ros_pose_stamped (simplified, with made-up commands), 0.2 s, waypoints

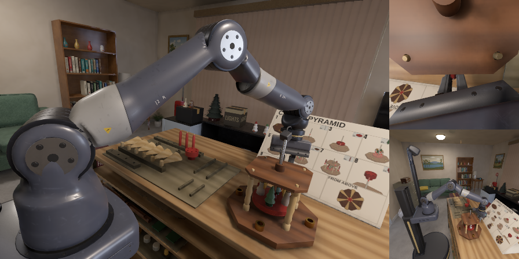R 591 -280 979, -12 -4 -99, -28 96 -1, 13. Base. Camera -52 -377 1287, 77 57 -30, 61 -79 7
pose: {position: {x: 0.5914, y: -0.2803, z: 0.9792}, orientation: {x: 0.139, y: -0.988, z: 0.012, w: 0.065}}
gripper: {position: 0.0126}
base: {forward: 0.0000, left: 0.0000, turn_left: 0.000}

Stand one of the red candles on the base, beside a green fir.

pose: {position: {x: 0.5910, y: -0.2805, z: 0.9794}, orientation: {x: 0.139, y: -0.988, z: 0.012, w: 0.065}}
gripper: {position: 0.0286}
base: {forward: 0.0001, left: 0.0002, turn_left: 0.000}
